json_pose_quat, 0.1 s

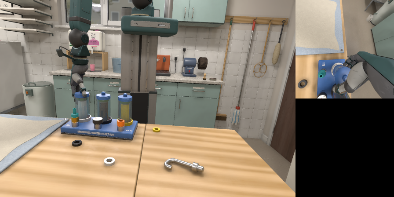R 417 -246 124, 49 35 -80, -65 -47 -60, 67, tips 16 6 125, 21 88 125, 4 89 125. Base. Camera 1137 -35 325, -96 9 -26, 7 100 5
{"arm": {"position": [0.417, -0.246, 0.124], "rotation": [0.283, -0.844, 0.432, -0.144], "gripper": 0.067, "thumb": [0.016, 0.006, 0.125], "index": [0.021, 0.088, 0.125], "middle": [0.004, 0.089, 0.125]}, "base": [0.000, 0.000, 0.000]}

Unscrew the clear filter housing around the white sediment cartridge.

{"arm": {"position": [0.418, -0.245, 0.124], "rotation": [0.308, -0.920, 0.230, -0.080], "gripper": 0.052, "thumb": [0.016, 0.018, 0.125], "index": [0.021, 0.077, 0.125], "middle": [0.005, 0.082, 0.125]}}
